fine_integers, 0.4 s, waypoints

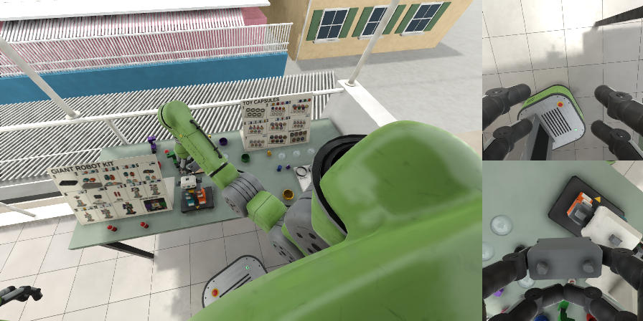R 541 -99 257, 0 0 -100, -23 97 0, 43, tips 18 -27 146, 18 32 146, -18 6 140, -18 -5 140. L 361 494 230, -1 -1 -100, 87 -50 0, 57, tips 19 36 147, 18 -37 146, -18 -37 147, -18 36 147. Base. Camera 94 -38 856, 48 -32 -82, -55 -84 0
54146,-9937,25676,3590,-31206,60,4277,1787,-2711,14616,1842,3166,14636,-1842,552,13986,-1842,-493,13976,36072,49392,23032,27134,15749,-132,5653,1884,3596,14691,1842,-3657,14621,-1842,-3669,14691,-1842,3602,14671,0,0,0

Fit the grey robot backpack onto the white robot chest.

55823,-6899,24459,-5451,-30934,8,2844,1811,372,13418,1842,-1234,12734,-1842,-1093,13009,-1842,1093,13087,36014,49336,23060,27028,15937,-117,5730,1882,3596,14695,1842,-3674,14625,-1842,-3662,14697,-1842,3594,14677,-49,-19,-1
